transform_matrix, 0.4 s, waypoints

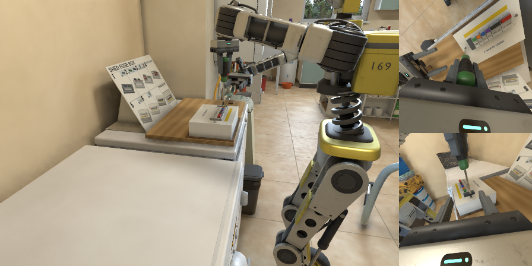R 425 -206 998, 6 99 -14, 100 -6 0, 60. L 439 -112 1085, 0 0 -100, 59 80 0, 29. Base. Camera 100 948 1277, 36 -85 -39, -92 -39 -1
right matrix: 0.009 0.998 0.059 0.425 0.136 -0.060 0.989 -0.206 0.991 -0.001 -0.137 0.998; gripper: 0.060
left matrix: -0.804 0.595 -0.001 0.439 0.595 0.804 -0.001 -0.112 0.000 -0.002 -1.000 1.085; gripper: 0.029
base: 0.000 0.000 0.000

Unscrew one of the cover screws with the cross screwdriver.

left matrix: -0.898 0.440 -0.003 0.439 0.440 0.898 0.006 -0.112 0.005 0.004 -1.000 1.079; gripper: 0.019
